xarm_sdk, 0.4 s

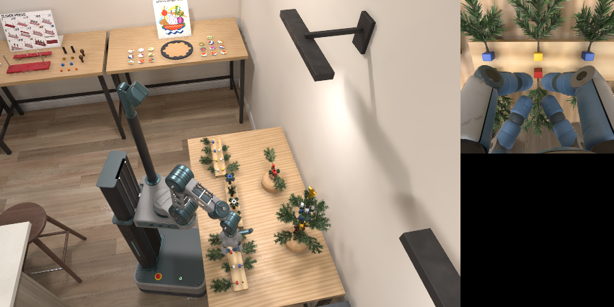R 429 -219 100, 0 0 -100, -49 -87 0, 23, tips 0 -21 157, 21 0 157, 0 21 158, -22 0 157. Base. Camera 499 -901 1665, -6 63 -77, 100 9 -1
arm.set_servo_cartesian([429.4, -218.9, 100.1, 179.9, -0.2, -29.4])
arm.set_gripper_position(121)
arm.move_thumb(0.0, -21.1, 157.3)
arm.move_index(20.7, 0.0, 157.3)
arm.move_middle(0.0, 20.8, 157.5)
arm.move_ring(-21.6, 0.0, 157.0)
base.move(0.0, 0.0, 0.0)

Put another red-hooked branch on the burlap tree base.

arm.set_servo_cartesian([430.7, -219.8, 62.9, 179.9, -0.2, -29.3])
arm.set_gripper_position(122)
arm.move_thumb(0.0, -20.4, 157.3)
arm.move_middle(0.0, 21.3, 157.5)
arm.move_ring(-21.7, 0.0, 157.0)
base.move(0.1, 0.0, 0.0)
